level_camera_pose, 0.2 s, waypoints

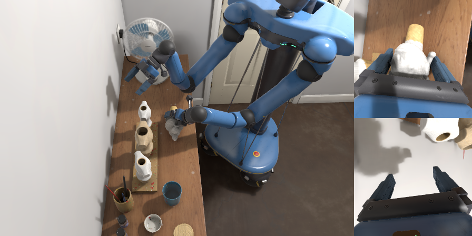R -196 870 884, -69 54 -48, 58 0 -82, 94. L -9 1094 873, -46 74 49, 85 53 1, 93. Camera 1141, 0 78 62, 100 0 0
R451718471431554452558500418094 L498773468454574549585553501093

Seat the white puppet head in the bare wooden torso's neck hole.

L498773468454574549585553501076
